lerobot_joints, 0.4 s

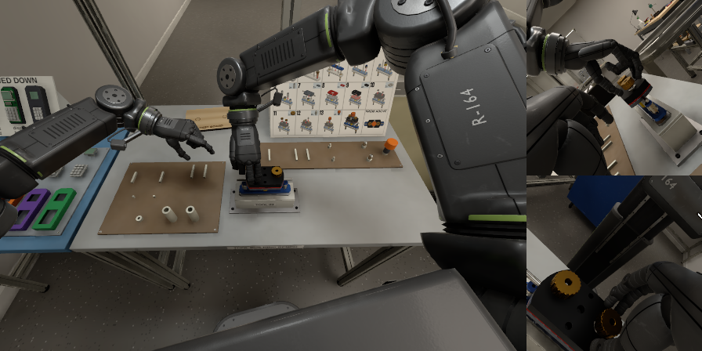R joints 117 12 -134 86 156 -81 -131, 430 -63 138, 0 0 -100, -99 13 0, 33, tips 13 17 105, 20 62 105, 5 62 105, -9 34 56, -18 33 50. L joints 78 34 -85 71 144 -74 -87, 518 61 133, -15 -40 -90, 32 84 -43, 46, tips 12 1 103, 13 -79 103, 5 -36 62, -8 -33 55, -18 -32 50. Torso joints 739. Base. Head -13 53. Camera 127 -16 535, 58 -14 -80, -23 -97 0
{"right_j1.pos": 117.0, "right_j2.pos": 12.1, "right_j3.pos": -134.3, "right_j4.pos": 85.9, "right_j5.pos": 156.4, "right_j6.pos": -80.6, "right_j7.pos": -131.0, "right_grip.pos": 40, "right_thumb_x.pos": 12.6, "right_thumb_y.pos": 16.6, "right_thumb_z.pos": 104.7, "right_index_x.pos": 20.2, "right_index_y.pos": 61.7, "right_index_z.pos": 105.2, "right_middle_x.pos": 5.2, "right_middle_y.pos": 61.8, "right_middle_z.pos": 105.3, "right_ring_x.pos": -8.7, "right_ring_y.pos": 33.7, "right_ring_z.pos": 55.7, "right_little_x.pos": -18.0, "right_little_y.pos": 32.5, "right_little_z.pos": 49.8, "left_j1.pos": 78.3, "left_j2.pos": 34.4, "left_j3.pos": -85.1, "left_j4.pos": 71.3, "left_j5.pos": 144.0, "left_j6.pos": -73.5, "left_j7.pos": -86.8, "left_grip.pos": 57, "left_thumb_x.pos": 12.2, "left_thumb_y.pos": 0.5, "left_thumb_z.pos": 102.7, "left_index_x.pos": 13.0, "left_index_y.pos": -79.5, "left_index_z.pos": 103.3, "left_middle_x.pos": 5.5, "left_middle_y.pos": -36.1, "left_middle_z.pos": 61.9, "left_ring_x.pos": -8.4, "left_ring_y.pos": -33.3, "left_ring_z.pos": 55.0, "left_little_x.pos": -18.0, "left_little_y.pos": -32.4, "left_little_z.pos": 49.7, "t1.pos": 739.4, "forward.pos": 0.0, "left.pos": 0.0, "turn_left.pos": 0.0, "pan.pos": -13.1, "tilt.pos": 53.4}

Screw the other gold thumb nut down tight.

{"right_j1.pos": 117.0, "right_j2.pos": 12.5, "right_j3.pos": -134.3, "right_j4.pos": 86.0, "right_j5.pos": 156.7, "right_j6.pos": -80.1, "right_j7.pos": -130.0, "right_grip.pos": 8, "right_thumb_x.pos": 12.6, "right_thumb_y.pos": 23.9, "right_thumb_z.pos": 104.7, "right_index_x.pos": 20.2, "right_index_y.pos": 54.7, "right_index_z.pos": 105.3, "right_middle_x.pos": 5.2, "right_middle_y.pos": 54.8, "right_middle_z.pos": 105.3, "right_ring_x.pos": -8.7, "right_ring_y.pos": 33.7, "right_ring_z.pos": 55.7, "right_little_x.pos": -17.8, "right_little_y.pos": 32.5, "right_little_z.pos": 49.9, "left_j1.pos": 78.3, "left_j2.pos": 34.4, "left_j3.pos": -85.1, "left_j4.pos": 71.4, "left_j5.pos": 143.9, "left_j6.pos": -73.5, "left_j7.pos": -86.8, "left_grip.pos": 57, "left_thumb_x.pos": 12.0, "left_thumb_y.pos": 0.7, "left_thumb_z.pos": 102.5, "left_index_x.pos": 13.1, "left_index_y.pos": -78.9, "left_index_z.pos": 103.3, "left_middle_x.pos": 5.5, "left_middle_y.pos": -36.2, "left_middle_z.pos": 62.0, "left_ring_x.pos": -8.4, "left_ring_y.pos": -33.4, "left_ring_z.pos": 54.4, "left_little_x.pos": -17.7, "left_little_y.pos": -32.3, "left_little_z.pos": 49.7, "t1.pos": 739.3, "forward.pos": 0.0, "left.pos": 0.0, "turn_left.pos": 0.0, "pan.pos": -13.0, "tilt.pos": 53.3}
